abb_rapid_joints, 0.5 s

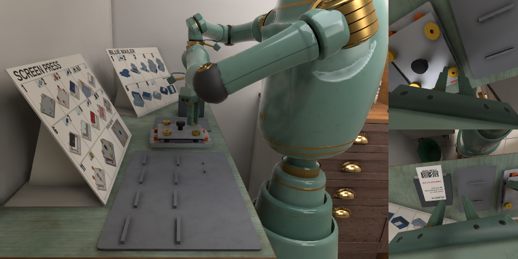R joints 74 72 -65 133 126 -119 92, 360 -299 162, 0 0 -100, -13 99 0, 40. L joints 69 -1 -82 94 104 -124 -81, 371 -77 54, 0 0 -100, -56 -83 0, 24. Torso joints 302. Base. Camera 429 876 334, -6 -95 -31, -100 5 5
T_ROB_R: MoveAbsJ [74.4,72.0,-65.4,133.2,125.8,-118.5,91.7], vmax, fine, tool0;
T_ROB_R: g_MoveTo 40.1;
T_ROB_L: MoveAbsJ [68.8,-0.7,-81.9,94.0,103.7,-123.8,-81.0], vmax, fine, tool0;
T_ROB_L: g_MoveTo 24.0;
Set_torso [302.2];
Set_base [0.0,0.0,0.0];

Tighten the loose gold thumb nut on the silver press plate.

T_ROB_R: MoveAbsJ [74.3,71.9,-65.5,133.1,125.7,-118.5,91.6], vmax, fine, tool0;
T_ROB_L: MoveAbsJ [67.7,-0.7,-80.7,94.0,103.0,-124.8,-94.0], vmax, fine, tool0;
T_ROB_L: g_MoveTo 0.0;
